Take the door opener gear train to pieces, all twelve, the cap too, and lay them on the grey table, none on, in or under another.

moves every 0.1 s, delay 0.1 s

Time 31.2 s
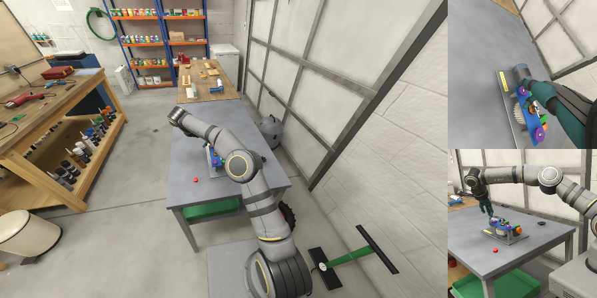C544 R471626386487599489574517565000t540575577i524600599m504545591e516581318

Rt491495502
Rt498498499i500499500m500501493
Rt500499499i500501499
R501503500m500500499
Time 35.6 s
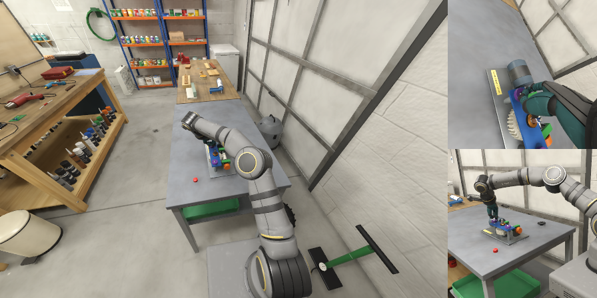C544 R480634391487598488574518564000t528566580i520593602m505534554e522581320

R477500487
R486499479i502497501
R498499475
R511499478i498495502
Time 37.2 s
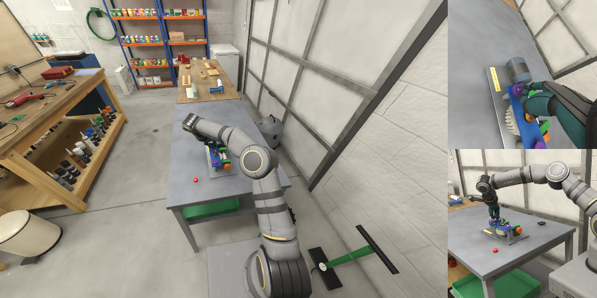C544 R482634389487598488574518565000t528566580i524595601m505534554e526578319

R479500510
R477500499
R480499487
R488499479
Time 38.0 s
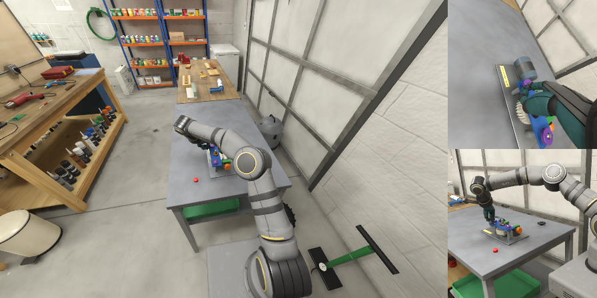C544 R475634384487598489573517566000t528566580i525591603m505534554e522579318

R522499512i499501499
R512499520i499502499
R501499525i501504499
R489500522i502505499
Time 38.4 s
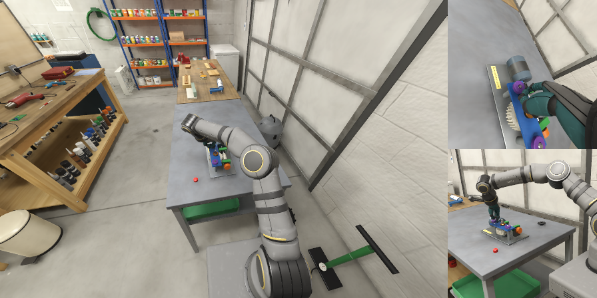C544 R481634388487598488574518565000t528566580i520586603m505534554e526577319

R478500513i505504499
R475500500i505501500
R478500487
R487499479i503497501
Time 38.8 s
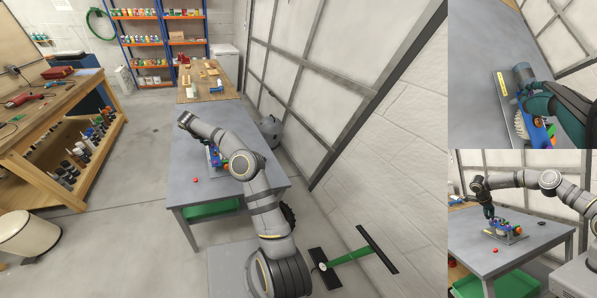C544 R475634391487598488574518565000t528566580i525598600m505534554e518584320

R499499475
R512499479i499496502
R523499487i496497502
R526499499i495498501
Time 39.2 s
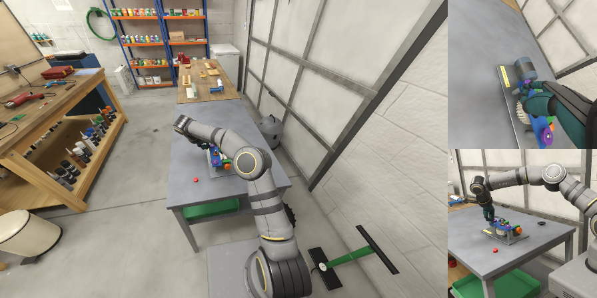C544 R475634384487598489573517566000t528566580i529591602m505534554e522579318

R523499512i496501500
R513499521i498503499
R501500526i499504499
R488500521i501504499
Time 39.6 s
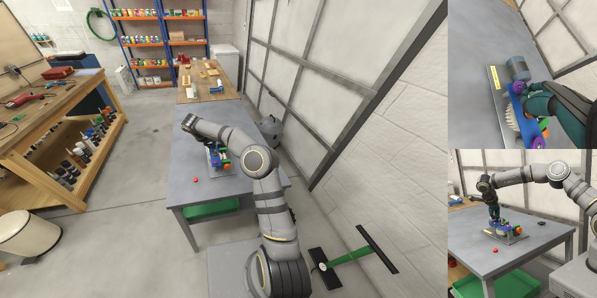C544 R481634388487598488574518565000t528566580i521590603m505534554e526577318

R478500512i502502499
R476500499i502500500
R479500487i501498501
R487499479i500497501
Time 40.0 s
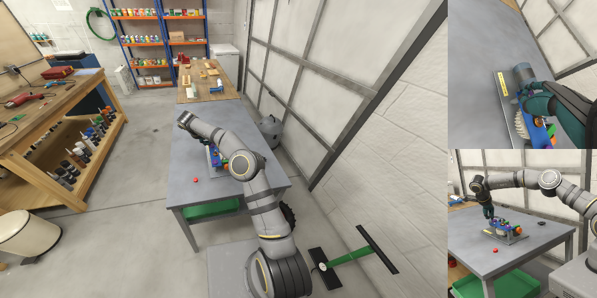C544 R474634390487598488574518565000t528566580i526596601m505534554e518584320

R494499474
R500494477i498498501
R502485483
R503479480
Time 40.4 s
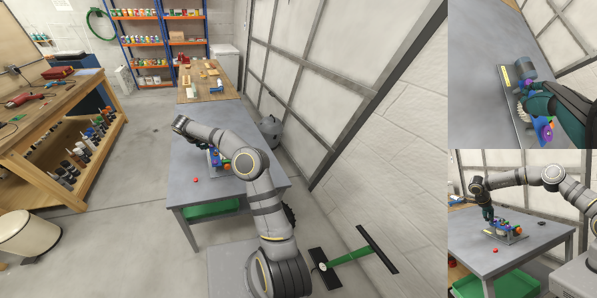C544 R473633383487598489574517565000t528566580i524592602m505534554e520579318

R506481467
R508487452
R510491445
R509494449
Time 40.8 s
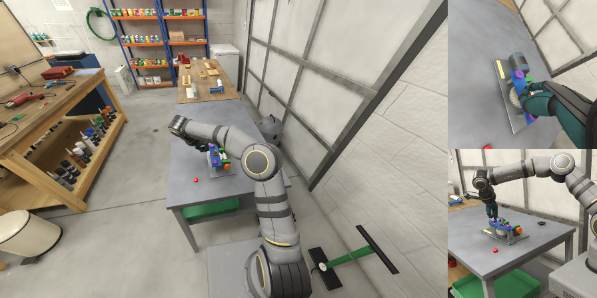C544 R474627371486598489574517565000t528566580i524592602m505534554e526570313

R507495460
R505497474
hold
hold
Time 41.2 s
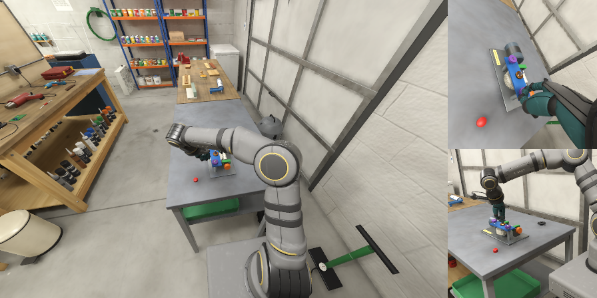C544 R477626358487598489574517565000t528566580i524592602m505534554e531561304

hold
R500500500
hold
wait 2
R500506501
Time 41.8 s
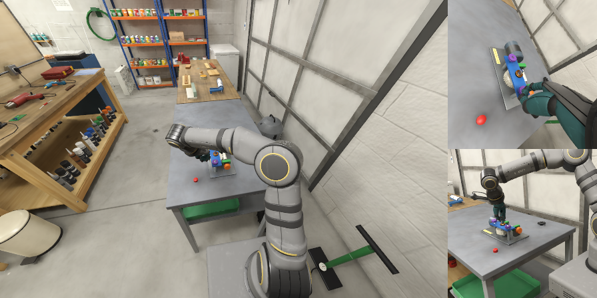C544 R476626357487598488574518565000t528566580i524592602m505534554e531561303

R500512501
R500518500
R501518500
R501517500
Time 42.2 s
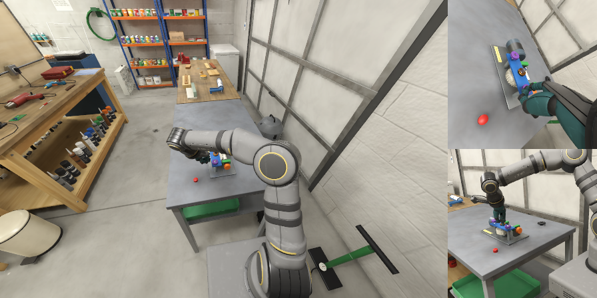C544 R476631357487598488574518565000t528566580i524592602m505534554e531562305

R502514500
R509509496
R517504492
R524500493
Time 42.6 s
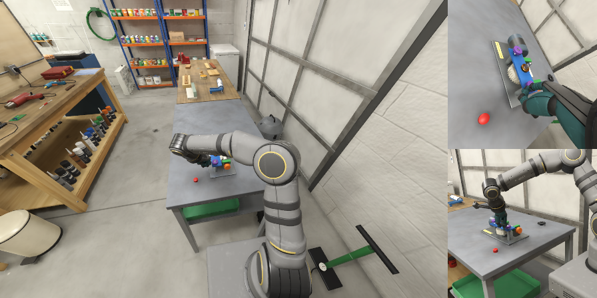C544 R478635357487598488574518565000t528566580i524592602m505534554e531563305

R526499497
R523500508i501501499
R518500517i501501499
R506499524
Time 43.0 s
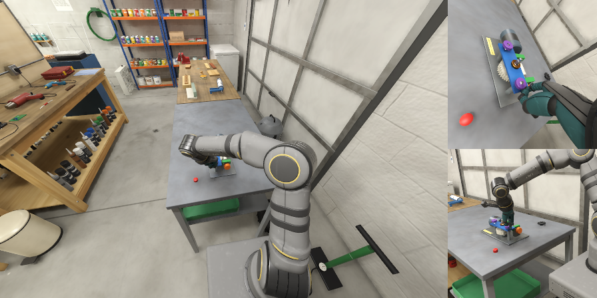C544 R486635357487598488574518565000t528566580i523590603m505534554e536559301

R495499524i502504498
R483500518
R475500508i503502499
R476500494i504501500
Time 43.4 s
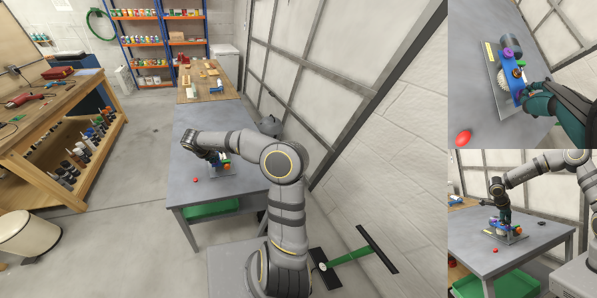C544 R484635363487598488574518565000t528566580i522596600m505534554e535562305

R481499483i504499501
R493499477e501494492
R505499476e507490487
R518499483i497494503e512489485
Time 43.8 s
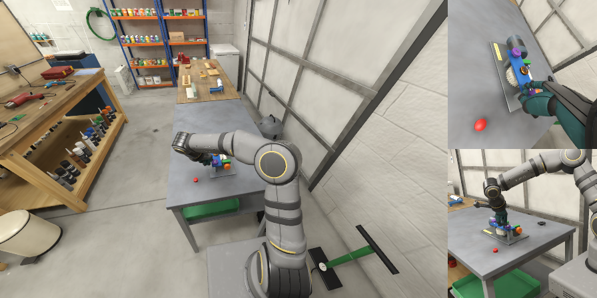C544 R479635358487598489573518566000t528566580i531598599m505534554e532563306

R525500492i493496503
R526500506i492498501
R519499517i495500500
R508499524i497502499
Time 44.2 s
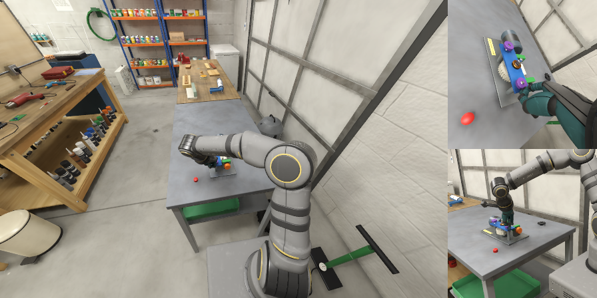C543 R486634356487598488573518566000t528566580i524584605m505534554e536559302

R495500525
R483500519i501505498
R474500510i506505499
R474500495i507502499
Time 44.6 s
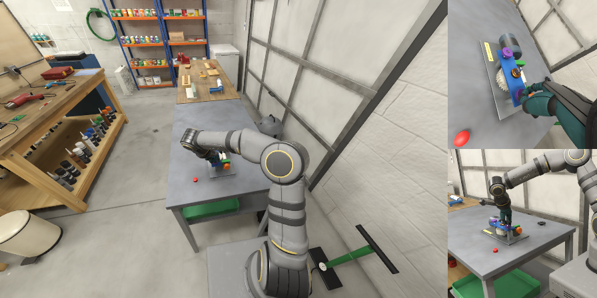C544 R484634363487598488575518564000t528566580i518594601m505534554e535563306

R480500482i506498501
R493499476i503497501
R506499476i500494503
R518499483i499496502
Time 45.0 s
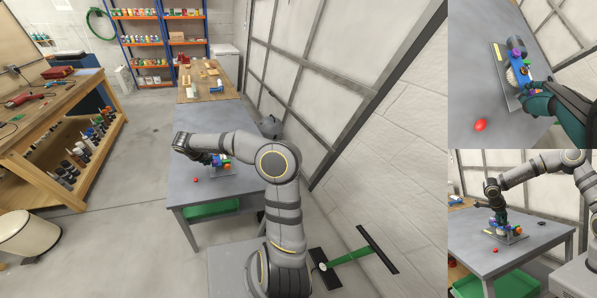C544 R479634357487598489573518566000t528566580i530595601m505534554e533562305

R525500492i496496502
R525499506i496500500
R519499517i497502499
R507499524i498507498
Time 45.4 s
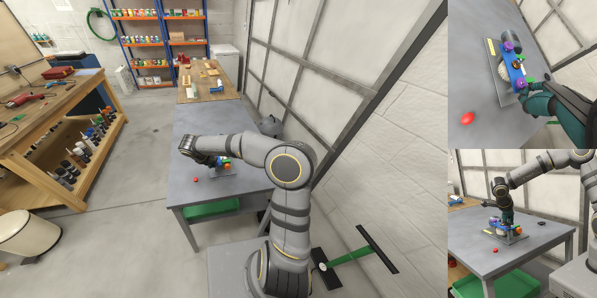C543 R486634356487598488573518566000t528566580i525583605m505534554e536559301

R495500526i499509497
R483500520i501509497
R475500509i505505498
R476500494i505501500
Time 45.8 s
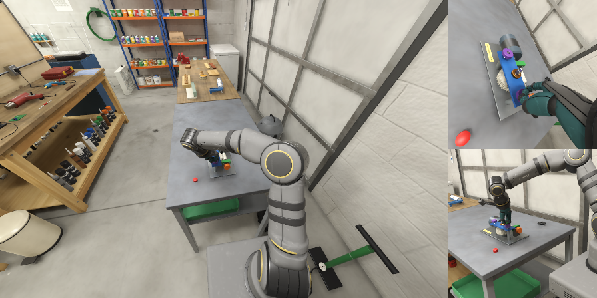C544 R484634363487598488574518565000t528566580i520596600m505534554e535563305

R481500483i504498501
R493500477i502495503
R505500476i499494503
R518499482i498494503
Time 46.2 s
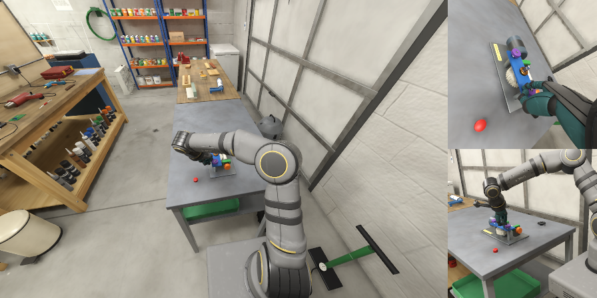C544 R479634358487598489573518566000t528566580i530597600m505534554e533563306

R525499492i494497502
R525499506i494500500
R520500516i495501500
R513500516i498506498
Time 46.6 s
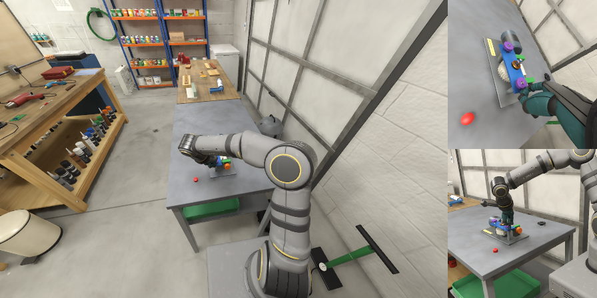C543 R486634356487598488573518566000t528566580i523585604m505534554e536559301

Ri501508497
Ri501508497
Ri501504498
Ri502502499
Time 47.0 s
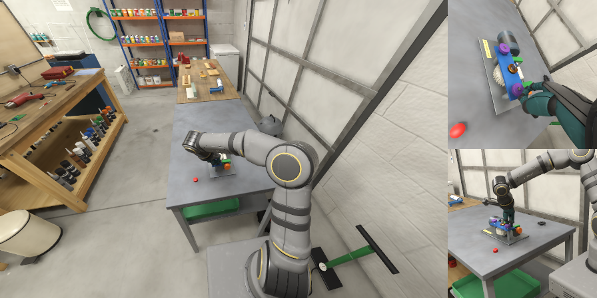C544 R488634359487598488574518565000t528566580i522593602m505534554e537560302

R499500502i502499500
R495499509
R490499515
R482499514i501499501
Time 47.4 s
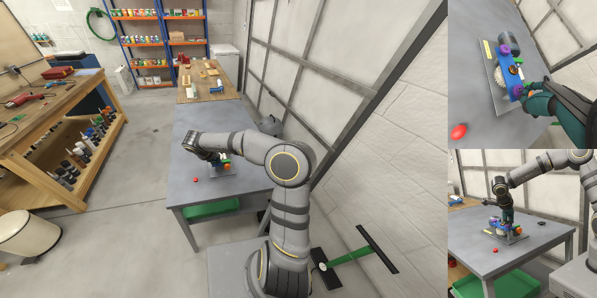C544 R487634361487598488574518565000t528566580i523594601m505534554e537560303

R477500506
R477500493i503497502
R482500483i502495502
R494499477
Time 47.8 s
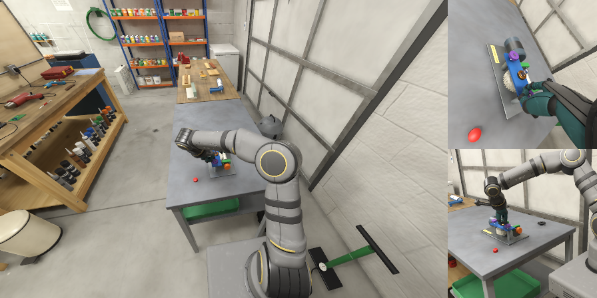C544 R480634362487598488574518565000t528566580i526597600m505534554e533564307

R506499476500500500500i498495502
R518499483i498496502
R525500493i496497501
R523499507i498500500
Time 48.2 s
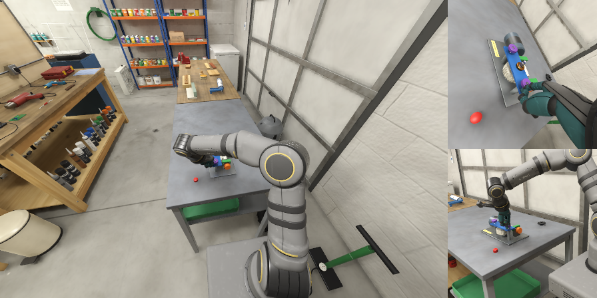C544 R482634355487598489573517566000t528566580i526590603m505534554e534560303

R518500517i498503499
R507499523i500505498
R496500525i502507497
R483499519i502507497
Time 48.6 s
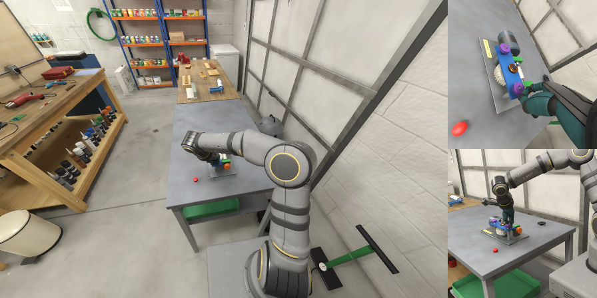C543 R487634360487598488574518565000t528566580i520589603m505534554e536560302

R475500509i505503499
R476499494i505500500
R482500483i503499501
R494500477i502497501
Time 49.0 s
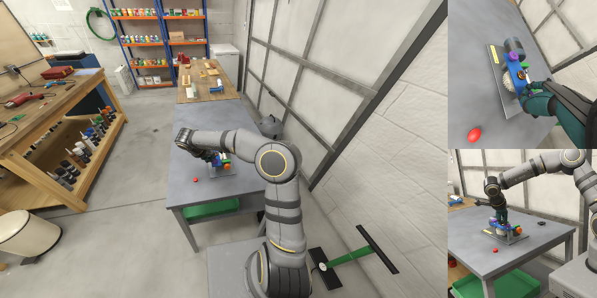C544 R480634362487598488574517565000t528566580i526597600m505534554e533564307

R506500477i499496502
R518499484i498496502
R525499494i498497501
R524499507i498499500
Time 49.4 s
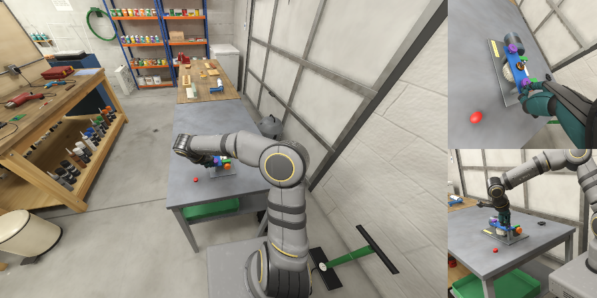C544 R482634355487598489573517566000t528566580i526590603m505534554e534560303

R519500518i498502499
R510500525i499503499
R504499527i501504499
R500492519502500500500i502501500
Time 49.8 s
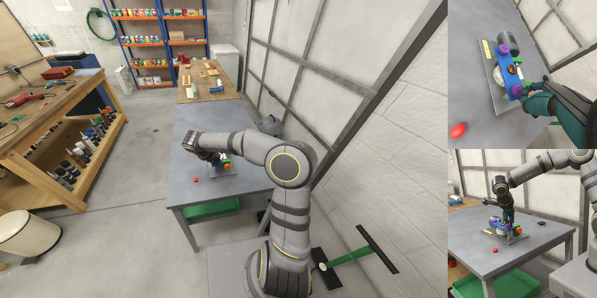C544 R487634361487598488574518565000t528566580i523592602m505534554e537560302

R501484511505500501500i501501500
R504480506511500502500
R506483507516501503500
R508488509519502503500
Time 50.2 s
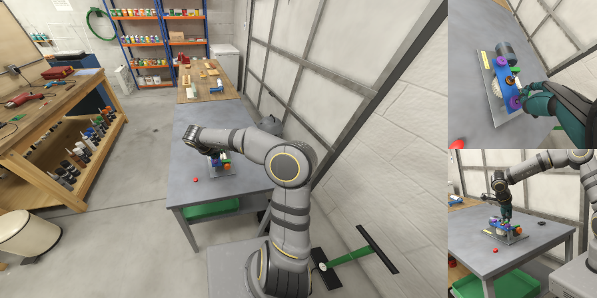C544 R488629365486599496574513566000t528566580i524593602m505534554e537560302

R508492510519502503500
R508494509515501503500
R506496507511500502500
R504498504506500501500
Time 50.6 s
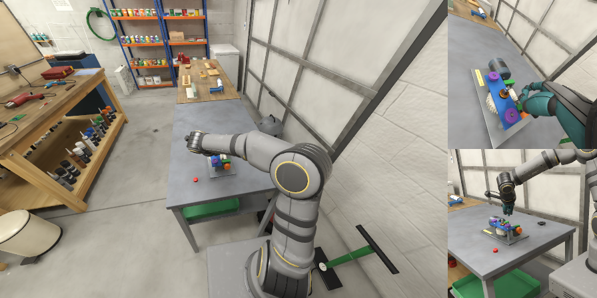C544 R490626369482597517575502566000t528566580i524593602m505534554e537555294

hold
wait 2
Ri500499500
Rt499494506m500499503
Rt497474521i498498501m500499518
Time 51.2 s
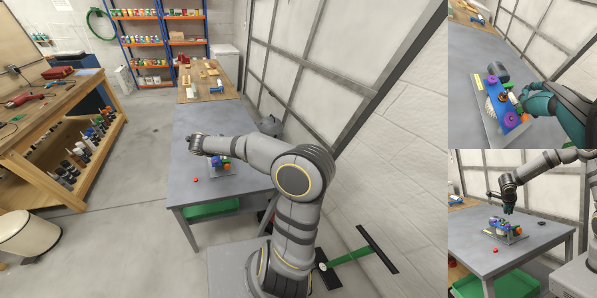C544 R491626370482596521575500566000t528566580i524592602m505534554e537554292

Rt492449526i497498502m500522544
Rt489437518i496498502m500550546
Rt487446505m501550531
Ri499498501m501539509
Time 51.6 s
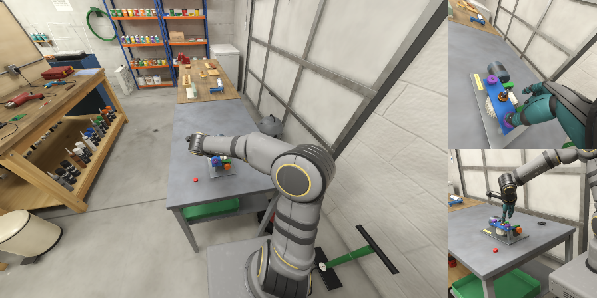C544 R491626370482596521575500566051t520513607i521591604m504562603e537554292

Rt495485497m501518500
hold
R500501501t500504501i500497501m500498500
R501507501t500511501i500492501m500490500e503503507
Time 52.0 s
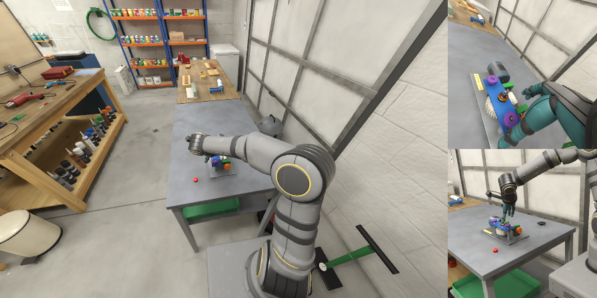C544 R491626370482596521575500566081t513490604i520589604m505589605e537554292

R501513502t500512501i500489501m500489500
R501518501t500511500i500488500m500489500
R500518501t500509500i500489500m500488500
R500517500t500502500i500499500m500497500
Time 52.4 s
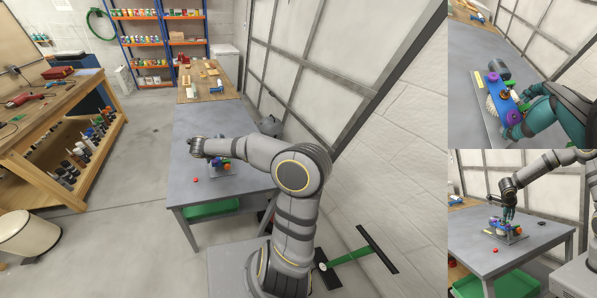C544 R491630370482596520575500566059t513504605i520576606m505576606e538556295

R501514500t500507500i500497500m500496499
R501509500t500501500i500499500m500497500
Rt500502500i500496500m500496500
Rt500502500i500496500m500497500
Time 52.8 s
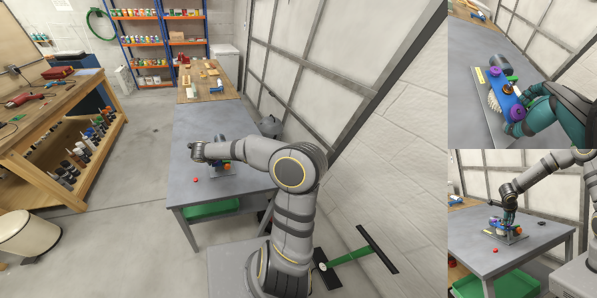C544 R491635370482596521575500566049t513509605i520572606m505570605e537557297

Rt500503500i500499500
Rt500514498i499494499m500493498
Rt500502500i500496500m500497500
Rt500505500i500491500m500493501
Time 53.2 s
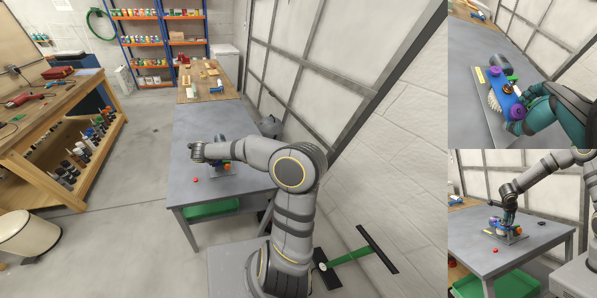C544 R491635370482596520575500566037t513516604i520567605m505565604e537557297

Rt500503500i501488500m500490501
Rt500509500
Rt500505499i500499499m500499499
Rt500509498i499499499m500498498
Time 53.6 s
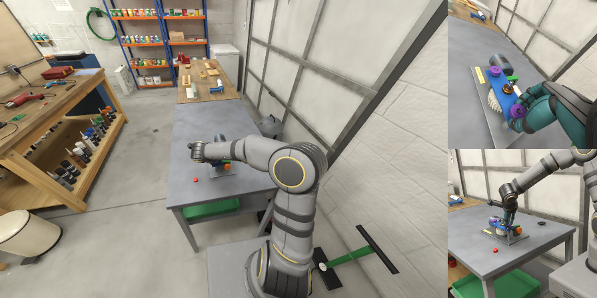C544 R491635370482596521575500566025t513519605i521556605m505557606e537557297

Rt501514496i499496498m500495497
Ri499494499m500493498
R501500501500501500500t501513497i499493499m500493498
R501499501t500510497i499495499m500494498
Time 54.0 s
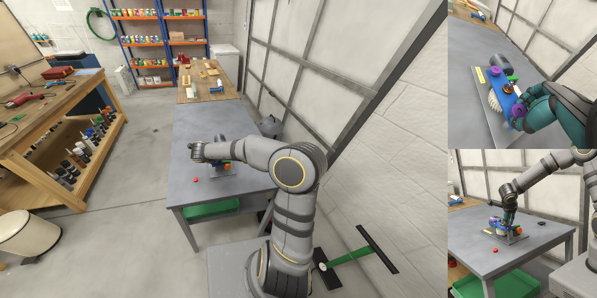C544 R491635370482596521575500567023t513522604i520557605m506558605e537557297

R501497501t500508498i499497499m500495498
R501494501m500495499
R501491500
R501487500t501509498m499496499
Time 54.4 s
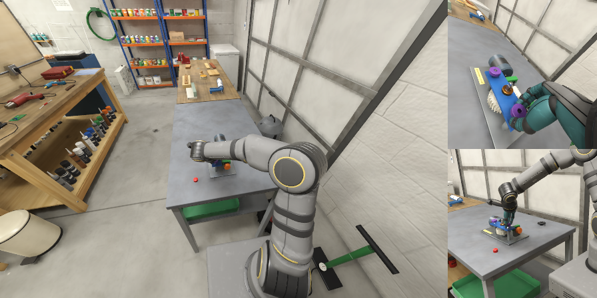C544 R491634370482596521575500566023t513521604i519556605m506557605e537557297

R501483500
R501479501
R500478500
R500484500
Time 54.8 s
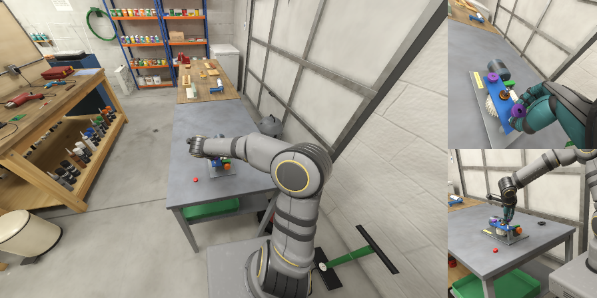C544 R491628370482596521575500566023t513521604i519557605m505557605e537555294

hold
hold
hold
R497500492500501500500
R492501483500503500500
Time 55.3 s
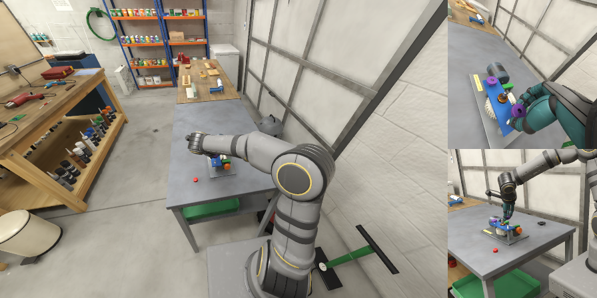C544 R491625370482596521575500566023t513521604i519557605m505557605e537555293

R485506470500506500500
R480513463500509500500
R479526461500511500500
R481538465500512500500
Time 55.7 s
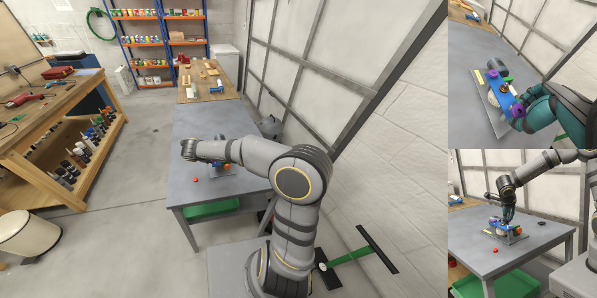C544 R486627362483596522579500561023t513521604i519557605m505557605e535554291

R486547471499512500500
R489549477499511500500t499509498
R493544485500509500500
R496537492500506500500
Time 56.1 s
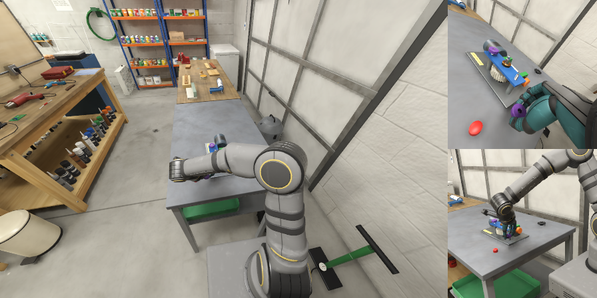C544 R480644350487596524588500548023t512522604i519557605m505557605e527560302

R499527497
R500518499
R501509500
hold
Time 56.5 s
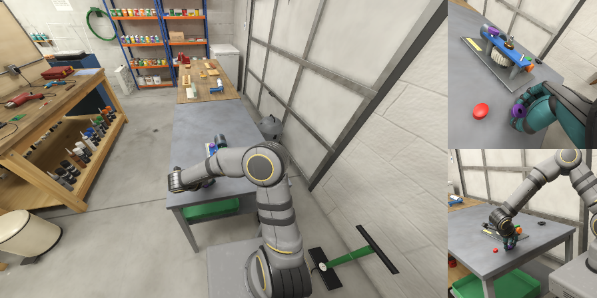C544 R480653348488596525590500544023t512522604i519557605m505558605e525564306

hold
hold
R500500500t501506499i500498500m500496499
R500501500t500502500i500499500m500499500
Rt500499500i500501500m500501500
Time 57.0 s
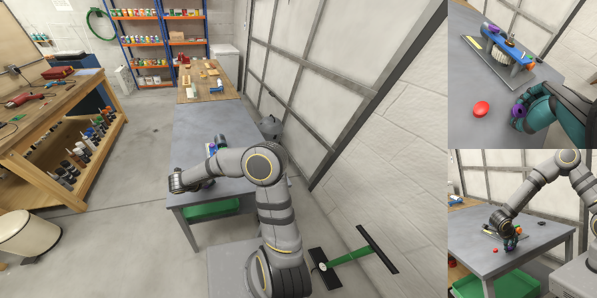C544 R480654348488596525590500544023t512522604i519557605m505558605e525564306

Rt500499500
Rt500499500i500502500m500502500
R501499501t500498500i500503500m500503500
R501491501t500494500i500506500m500508500
